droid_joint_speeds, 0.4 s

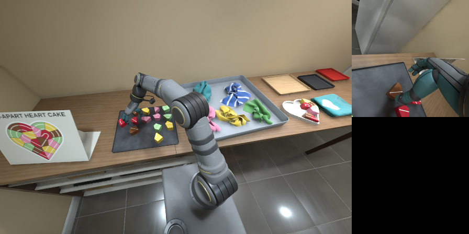R joints -20 36 9 74 33 74 -101, 434 300 164, 0 -1 -100, -48 88 -1, 63, tips 12 2 105, 18 77 105, 3 78 105. Torso joints 562. Base. Head -10 52. Camera 15 148 677, 61 -11 -79, -17 -98 0

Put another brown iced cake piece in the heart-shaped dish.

[0.00, 0.00, 0.00, 0.00, 0.00, 0.00, 0.00, 0.22, 0.000, 0.000, 0.000, 0.000, 0.000, 0.000, 0.000, 0.000, 0.000, 0.000, 0.012, 0.091, 0.003, 0.00, 0.00]
